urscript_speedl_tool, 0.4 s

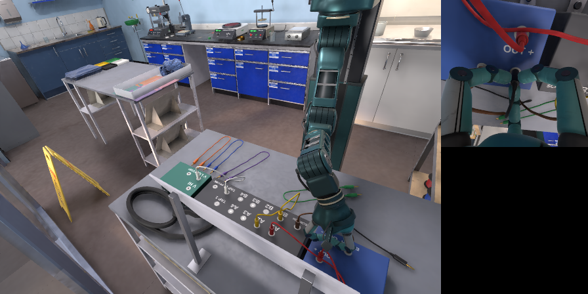R 226 614 338, 5 100 1, -50 2 87, 13, tips 0 -14 135, 13 7 136, -13 7 136. Base. Camera 1503, -7 60 79, 99 12 0

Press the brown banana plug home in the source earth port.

speedl(in_tool([0.000, 0.000, 0.000, 0.00, 0.00, 0.00]), a=5)
rq_move(215)
set_thumb([0.000, -0.011, 0.004])
set_index([0.009, 0.006, 0.002])
set_middle([-0.011, 0.007, 0.001])
set_base([0.000, 0.000, 0.000])
